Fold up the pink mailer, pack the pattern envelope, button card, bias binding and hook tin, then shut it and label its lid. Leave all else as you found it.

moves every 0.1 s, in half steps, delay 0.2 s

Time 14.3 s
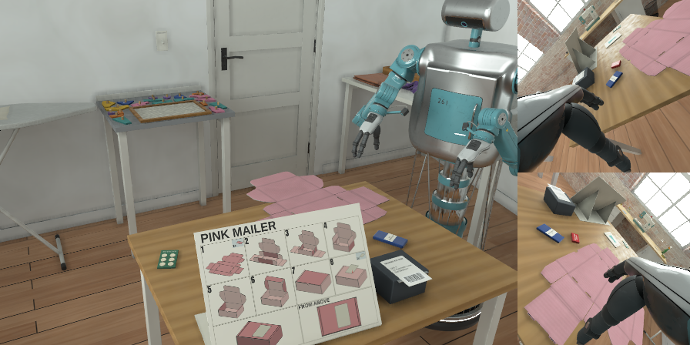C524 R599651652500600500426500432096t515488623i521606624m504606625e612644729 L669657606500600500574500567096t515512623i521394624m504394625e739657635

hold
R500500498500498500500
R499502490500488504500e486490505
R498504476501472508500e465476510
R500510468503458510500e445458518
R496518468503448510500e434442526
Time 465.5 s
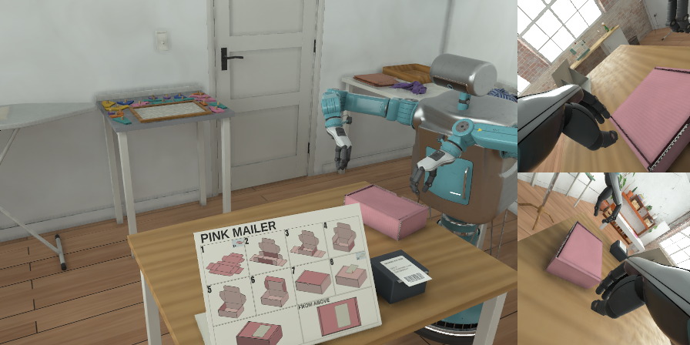C524 R573661644493599491527493404011t515533625i521559625m504559626e580626737 L629657583485599499588514544025t516473624i521433625m505433625e707606544

R511492610506534494500m500501500 L550488399493516518500
R511492610508532493500 L552486398493516518500i500497501
R511494606507530491500i500501500 L550486399493516518500
R508494590506526494500 L550488399493516518500t500501500
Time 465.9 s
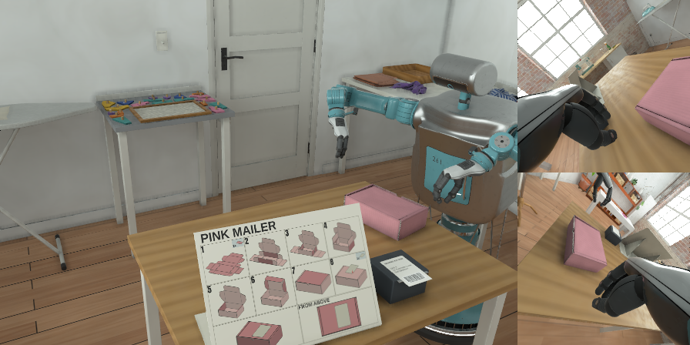C524 R576659668496600496502496400007t515536624i521558625m504558625e592627759 L639654561471596496590528533024t515472624i521433626m505433625e738619541

R505496570504520496500 L550490399491518519500
R503498540504512498500 L550488399491518519500
R501500514 L549488397491516519500e540524529
L549488397491516519500e523520519
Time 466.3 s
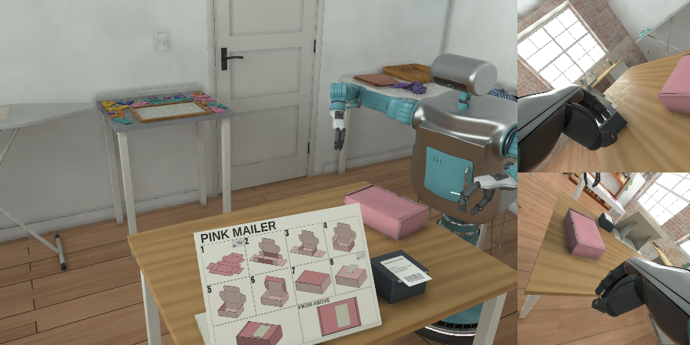C524 R578658685499600499484499401008t515535625i521558625m504559625e606629772 L649651540458590496589542519026t515473624i521433626m505432625e760629549

L548488401491516519500e511514509
L541488415493516516500e500504502
L532492434495512512500e490500497
R500500500 L518494463496508506500
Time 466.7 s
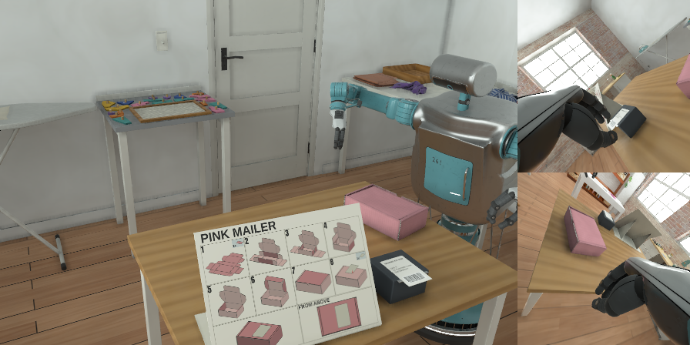C524 R578658686500600500484500401008t515535625i521558625m504559625e607630773 L658648518445584497583555507026t515473624i521433626m505432625e766633553

L507498488
hold
hold
L498500500
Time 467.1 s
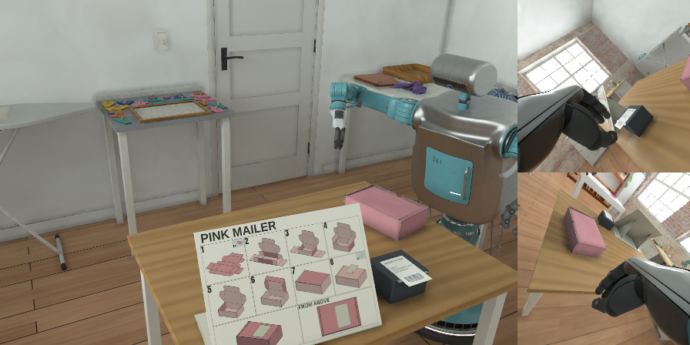C524 R578658686500600500484500401008t515535625i521558625m504559625e607629773 L662647511442581499581559502026t515473624i521433626m505432625e765633552

hold
B501502498
B505510494
B511521487
B517532480
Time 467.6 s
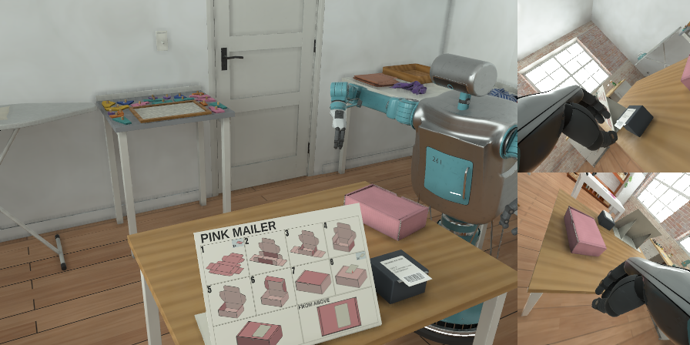C524 R578658686500600500483500401008t515535625i521558625m504559625e608629773 L661647511442581499581558502026t515473624i521433626m505432625e765633552

B521540474
B525547470
B528552467
B529555465
